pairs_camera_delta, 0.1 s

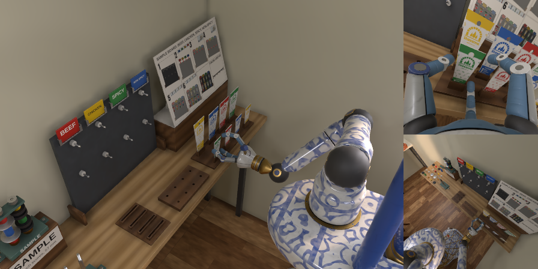R 76 46 1484, -84 -38 39, 54 -46 70, 71, tips 0 -43 147, 38 22 146, -38 22 146. Base. Camera 1088, 0 -76 -65

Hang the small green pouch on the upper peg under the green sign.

position x=-4 y=-3 z=+2 grip=+1 thumb thumb_x=+0 thumb_y=+0 thumb_z=+0 index index_x=+0 index_y=+0 index_z=+0 middle middle_x=+0 middle_y=+0 middle_z=+0 | base forward=+0 left=+0 turn_left=+0.0
